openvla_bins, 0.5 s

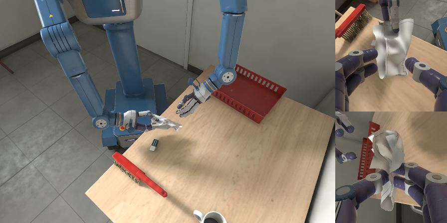R -55 46 868, 94 7 32, -22 86 46, 0, tips 0 -8 143, 12 6 144, -12 7 145. L 57 -9 827, -72 60 35, -1 -51 86, 37, tips 0 28 145, 12 -26 147, -12 -27 147. Camera 799, -2 -61 -80

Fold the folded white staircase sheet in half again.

129 124 125 195 136 149 0 128 128 128 128 128 128 128 128 128 121 125 120 145 127 117 76 128 128 128 128 128 128 128 128 128
